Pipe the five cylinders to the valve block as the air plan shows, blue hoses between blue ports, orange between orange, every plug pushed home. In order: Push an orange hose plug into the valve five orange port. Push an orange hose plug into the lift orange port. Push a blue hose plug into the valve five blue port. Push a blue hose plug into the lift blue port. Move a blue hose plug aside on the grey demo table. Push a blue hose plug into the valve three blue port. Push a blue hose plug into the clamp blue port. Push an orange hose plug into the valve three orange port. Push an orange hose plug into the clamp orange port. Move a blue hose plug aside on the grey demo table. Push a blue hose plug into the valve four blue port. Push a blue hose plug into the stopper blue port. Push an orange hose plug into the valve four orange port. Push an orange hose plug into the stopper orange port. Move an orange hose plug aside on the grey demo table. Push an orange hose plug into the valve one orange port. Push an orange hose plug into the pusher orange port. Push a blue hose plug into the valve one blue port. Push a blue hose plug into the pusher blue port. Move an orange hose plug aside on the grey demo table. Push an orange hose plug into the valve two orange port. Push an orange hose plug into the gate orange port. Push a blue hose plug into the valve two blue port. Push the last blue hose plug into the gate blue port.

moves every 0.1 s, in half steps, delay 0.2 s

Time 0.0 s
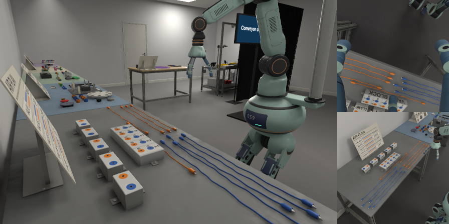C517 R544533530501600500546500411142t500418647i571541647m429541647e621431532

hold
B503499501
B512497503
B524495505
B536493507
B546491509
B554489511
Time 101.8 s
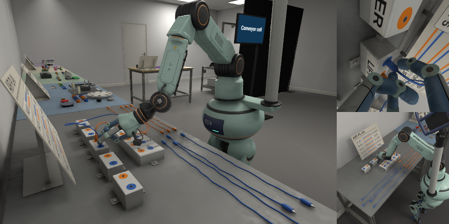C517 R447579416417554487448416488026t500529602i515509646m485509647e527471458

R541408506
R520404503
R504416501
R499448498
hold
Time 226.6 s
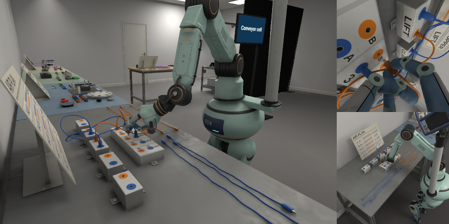C517 R465577437420558516444419516018t500528602i511498643m489496642e535462459

R496512499
R498504501502498499500
hold
hold
hold
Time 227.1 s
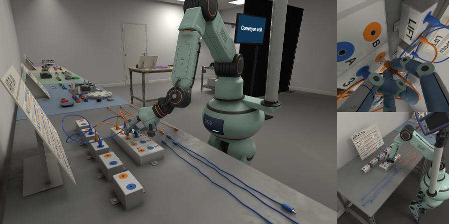C517 R465579437420558515443419511018t500528602i511498643m489496642e534463459

R499506498
R499510498
R500512500
R500512500
R500510500
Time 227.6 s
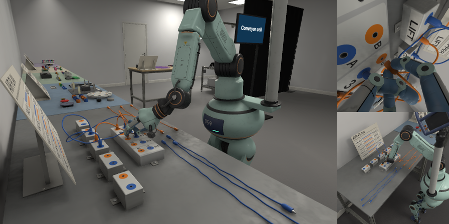C517 R465580437420558515443419511018t500528602i511498643m489497642e534464458

hold
hold
hold
R500508500
R500514500
R500516500
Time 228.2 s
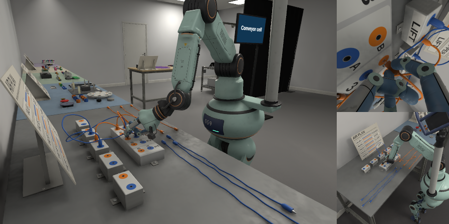C517 R465581437420558515443419511017t500528602i511499643m490498642e534465457

R500514500
R498508501
R498502501
R496502501
hold
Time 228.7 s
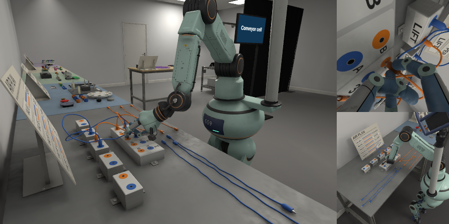C517 R465582437420558515443418511017t500528602i511501643m490501642e533466457

hold
Ri499501497m500502499
Ri510506499m490506499
Ri510506498
Ri509506498m490505498
R500500500i503504502m495504503
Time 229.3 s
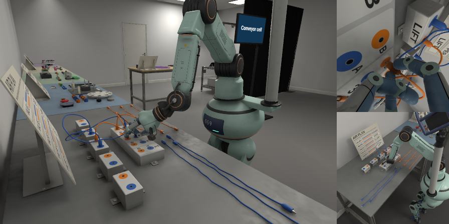C517 R465582437420558515443419511023t500528602i516503642m486503641e533466457

Rt500500499i497502504m501502504
Ri493500503m505501504
Ri495500503m504501503
Ri497500502m502501503
Rt500500501
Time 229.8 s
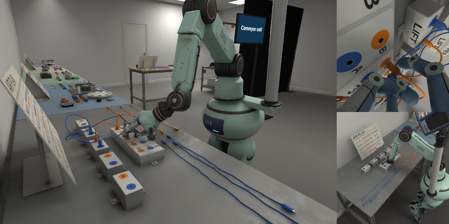C517 R465582437420558515443419511027t500528601i517508644m484508644e533466457

hold
hold
R504492499
R508484499
R506486500
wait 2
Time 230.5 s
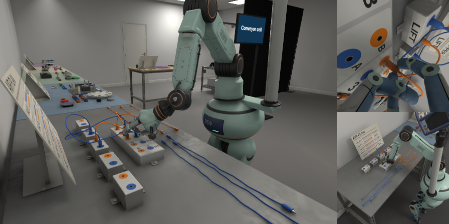C517 R466581437420558515443419511026t500528602i515508646m485509647e534465457

hold
hold
Ri490495499m508495500
Ri480489487m520488487
Ri480489487m520488487
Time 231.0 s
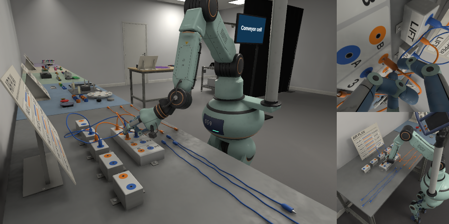C517 R466580437420558515443419511026t500528602i515508646m485509647e535464458

Ri490495495m520489486
Ri480492485m521493485
Rm521494486
Ri478493484m519495487
Rt500500499i478495485m519496488
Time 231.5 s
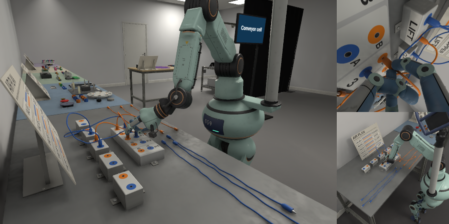C517 R466579437420558515443418511015t500528603i510500643m492501643e535464458

hold
hold
R497504503
R495506504
R497514503
